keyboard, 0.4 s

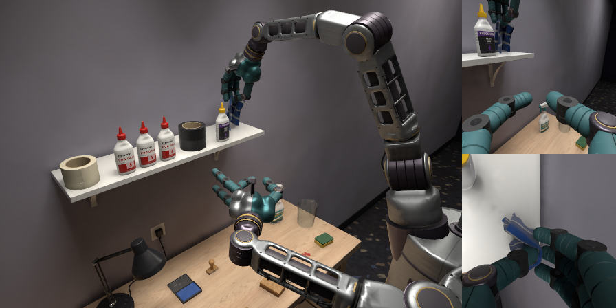R 9 371 1462, -35 85 40, -56 -53 64, 0, tips 0 -16 232, 37 2 233, 0 13 237, -37 4 233. L 102 581 1004, 20 -3 98, 98 -1 -20, 23, tips 0 27 232, 37 -164 207, 0 -24 234, -37 -164 207. Camera 2103, 0 42 91, 100 1 0

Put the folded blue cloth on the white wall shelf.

R> d12 f56 s15 k2 l2 L> a1
